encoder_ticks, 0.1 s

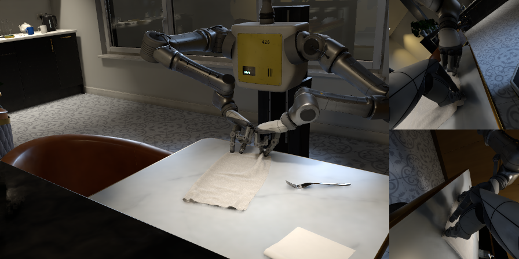R joints 92 28 -100 120 -161 43 -143, 467 117 15, 61 14 -78, -19 98 3, 11, tips 14 25 137, 18 57 136, 7 47 80, -11 44 72. L joints 12 62 -23 135 82 -55 -25, 453 206 20, 7 -21 -98, -25 94 -22, 0, tips 17 -39 135, 19 -54 135, 7 -48 68, -11 -46 60. Torso joints 601. Camera 1631 879 588, -72 -61 -33, -62 78 -6
3093,2367,911,3416,213,2538,421,11,14,25,137,18,57,136,7,47,80,-11,44,72,2180,2759,1786,3587,2983,1421,1759,0,17,-39,135,19,-54,135,7,-48,68,-11,-46,60,601

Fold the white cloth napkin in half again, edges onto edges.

3081,2367,913,3407,201,2525,425,0,17,43,135,19,52,135,7,47,81,-11,43,71,2179,2758,1785,3585,2985,1422,1756,0,20,-67,123,24,-28,123,7,-49,68,-11,-46,60,600
